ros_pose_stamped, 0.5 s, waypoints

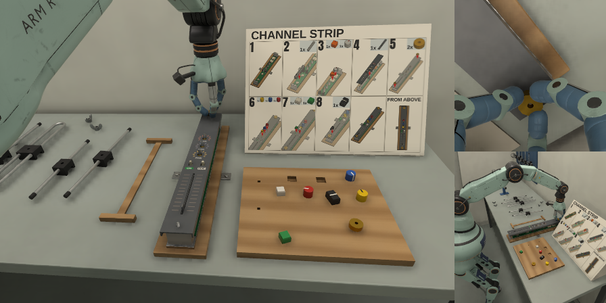R 633 101 56, 0 0 -100, 80 60 0, 15, tips 0 -15 146, 15 0 145, -8 13 145. Base. Camera -7 -226 404, 76 34 -56, 38 -92 -5
pose: {position: {x: 0.6331, y: 0.1014, z: 0.0561}, orientation: {x: -0.446, y: -0.895, z: 0.001, w: 0.001}}
gripper: {position: 0.0148}
thumb: {thumb_x: 0.0000, thumb_y: -0.0154, thumb_z: 0.1457}
index: {index_x: 0.0151, index_y: -0.0003, index_z: 0.1448}
middle: {middle_x: -0.0083, middle_y: 0.0133, middle_z: 0.1448}
base: {forward: 0.0000, left: 0.0000, turn_left: 0.000}

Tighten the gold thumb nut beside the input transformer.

pose: {position: {x: 0.6343, y: 0.1021, z: 0.0578}, orientation: {x: -0.448, y: -0.894, z: 0.000, w: 0.001}}
gripper: {position: 0.0194}
thumb: {thumb_x: 0.0020, thumb_y: 0.0085, thumb_z: 0.1318}
index: {index_x: -0.0211, index_y: 0.0052, index_z: 0.1238}
middle: {middle_x: 0.0069, middle_y: -0.0223, middle_z: 0.1220}
